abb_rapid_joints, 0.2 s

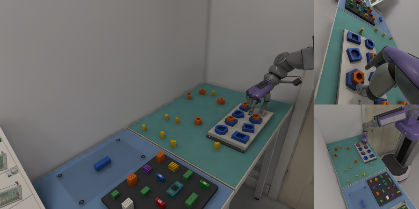R joints 29 67 30 40 -71 -104, 506 -118 807, 1 1 -100, 50 87 1, 20, tips 15 19 122, 15 75 123, 7 33 73, -8 29 68, -17 31 59. Torso joints 706. Base. Camera 280 704 1272, 63 -62 -47, -72 -69 -6
MoveAbsJ [28.6,67.0,30.3,40.3,-71.3,-103.6], vmax, fine, tool0;
g_MoveTo 19.9;
Set_thumb [15.1,19.0,121.6];
Set_index [15.0,74.8,123.3];
Set_middle [6.9,33.0,73.0];
Set_ring [-8.0,29.3,68.0];
Set_little [-17.4,31.3,58.9];
Set_torso [705.6];
Set_base [0.0,0.0,0.0];

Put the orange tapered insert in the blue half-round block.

MoveAbsJ [28.1,69.7,75.8,39.6,-73.8,-102.4], vmax, fine, tool0;
g_MoveTo 21.8;
Set_thumb [15.1,18.1,122.1];
Set_index [15.0,77.2,123.0];
Set_middle [6.9,34.3,81.3];
Set_ring [-8.5,29.9,70.7];
Set_little [-17.4,30.7,65.8];
Set_base [0.0,-0.2,0.0];
